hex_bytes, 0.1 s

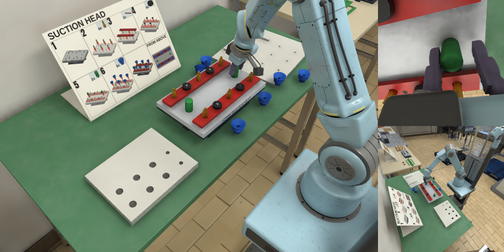R 149 666 871, -15 98 14, 68 0 73, 36. Base. Camera 769, 0 73 68, 100 0 0

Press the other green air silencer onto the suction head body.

80B7F37BF800800800804800800800
